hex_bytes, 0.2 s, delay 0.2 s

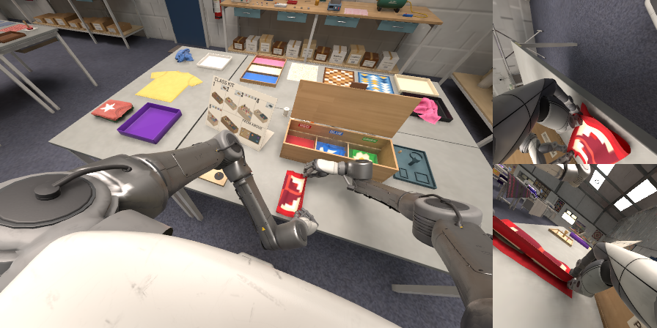R 306 717 439, -44 88 16, -83 -47 30, 0, tips 18 47 134, 26 56 136, 5 51 134, -11 53 131. L 225 711 235, 2 59 81, -86 -41 32, 0, tips 18 -46 134, 24 -57 136, 6 -51 135, -11 -53 131. Base. Head 20 54. Camera 743, 0 82 58, 100 0 0

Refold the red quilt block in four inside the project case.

800800800800800800C6D7F97D87FF7F280A7EF8048267FF800828803800800800800800800C8C7FF8228058008008008017D080A8007DA7FF800800800800800
